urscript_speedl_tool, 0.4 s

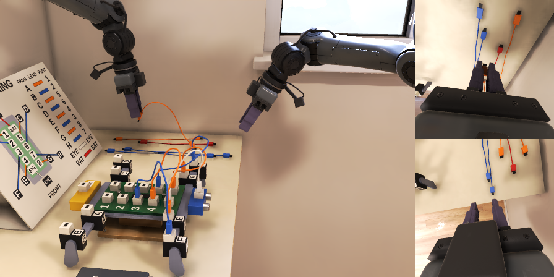R 103 389 1041, -49 87 6, 12 0 99, 31. L -210 386 1127, 17 99 -2, 12 0 99, 13. Base. Camera 504, 0 38 92, 100 0 0

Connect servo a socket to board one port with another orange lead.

speedl(in_tool([0.000, 0.000, 0.000, 0.00, 0.00, 0.00]), a=5) # right
rq_move(170) # right
speedl(in_tool([-0.075, -0.017, -0.051, 0.01, -0.38, 0.01]), a=5) # left
rq_move(255) # left
set_base([0.000, 0.000, 0.000])
